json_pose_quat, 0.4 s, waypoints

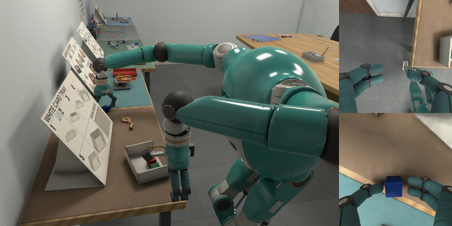R 620 -411 9, 1 1 -100, 83 56 2, 45, tips 0 -32 130, 12 30 131, -12 30 131. L 418 315 140, 0 0 -100, -1 -100 0, 45, tips 0 31 129, 12 -30 131, -12 -30 131. Base. Camera 540 810 629, -18 -86 -47, -98 20 2
{"right": {"position": [0.620, -0.411, 0.009], "rotation": [0.003, 0.471, 0.882, 0.008], "gripper": 0.045, "thumb": [0.000, -0.032, 0.130], "index": [0.012, 0.030, 0.131], "middle": [-0.012, 0.030, 0.131]}, "left": {"position": [0.418, 0.315, 0.140], "rotation": [0.002, 1.000, -0.004, 0.001], "gripper": 0.045, "thumb": [0.000, 0.031, 0.129], "index": [0.012, -0.030, 0.131], "middle": [-0.012, -0.030, 0.131]}, "base": [0.000, 0.000, 0.000]}

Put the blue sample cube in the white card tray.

{"right": {"gripper": 0.030, "thumb": [0.000, -0.024, 0.130], "index": [0.012, 0.022, 0.131], "middle": [-0.012, 0.022, 0.131]}, "left": {"position": [0.418, 0.315, 0.141], "index": [0.012, -0.031, 0.131], "middle": [-0.012, -0.031, 0.131]}}
